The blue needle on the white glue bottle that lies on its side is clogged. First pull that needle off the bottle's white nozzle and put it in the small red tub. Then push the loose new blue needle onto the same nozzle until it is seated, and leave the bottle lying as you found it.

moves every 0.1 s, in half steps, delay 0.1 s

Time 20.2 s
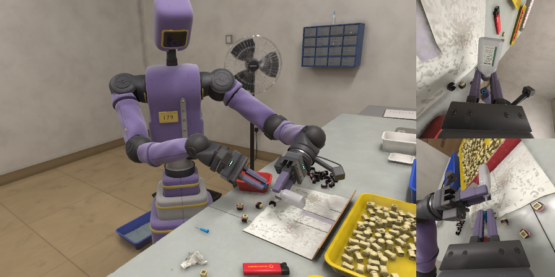C518 R530579410583545466444565449005e446569457 L536581400440550437463413467016e552564485

R481496542489484517500
R489496543486480519500
R496498541483478522500
R499502537483478522500
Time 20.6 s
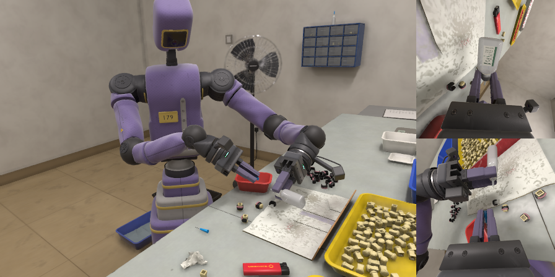C518 R528578418580552472444552436005e442570457 L536581400440550437463413467016e552564485

R502504536485478523500
R502504536485480523500
R502504536483480522500
R502504536483478522500
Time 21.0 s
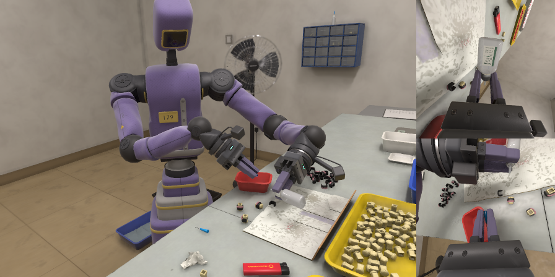C518 R528579426574563477447533422005e442568455 L536581400440550437463413467016e552564485

R502502536485478523500
R502502536485480523500
R501502532486482521500
R500502527487484517500
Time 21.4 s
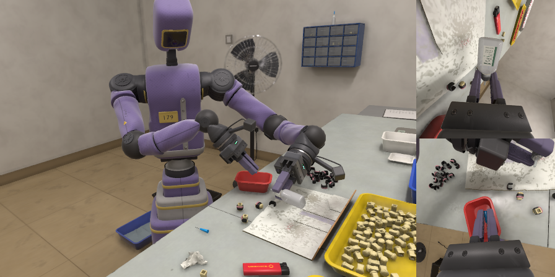C518 R529581433566572480457514411005e445564453 L536581400440550437463413467016e552564485

R501502525489486516500
R500500521492488512500
R500500515493492508500
R499500510496494505500
